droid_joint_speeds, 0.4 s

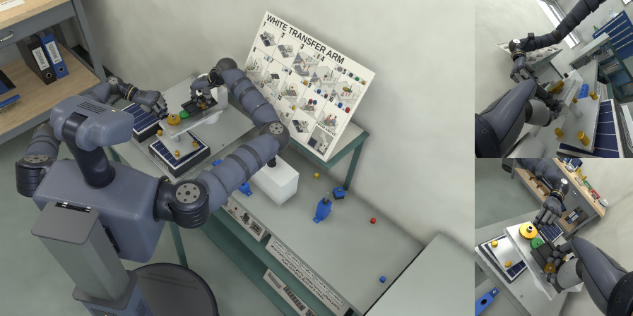R joints 90 37 -83 81 108 -65 -32, 595 -99 988, 0 0 -100, 29 96 0, 17, tips 15 29 124, 24 60 126, 6 62 125, -10 40 65, -21 39 59. L joints 57 32 -54 72 129 -71 -78, 552 50 923, -9 -60 -80, 12 79 -60, 0, tips 10 -39 124, 22 -44 123, 6 -50 125, -10 -41 61, -22 -40 55. Torso joints 640. Base. Camera -496 -497 2101, 61 15 -78, 22 -98 -2

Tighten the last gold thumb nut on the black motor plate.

[0.06, 0.09, -0.13, 0.25, -0.34, 0.24, 0.73, 1.00, 0.001, 0.022, -0.013, -0.004, -0.016, -0.007, -0.002, -0.013, -0.005, 0.000, 0.000, -0.006, 0.002, 0.003, -0.007, 0.00, -0.01, 0.00, -0.01, 0.00, 0.00, 0.00, 1.00, 0.000, 0.000, 0.000, 0.000, 0.000, 0.000, 0.000, 0.000, 0.000, 0.000, 0.000, 0.000, 0.000, 0.000, 0.000, 0.000, 0.000, 0.000, 0.000]
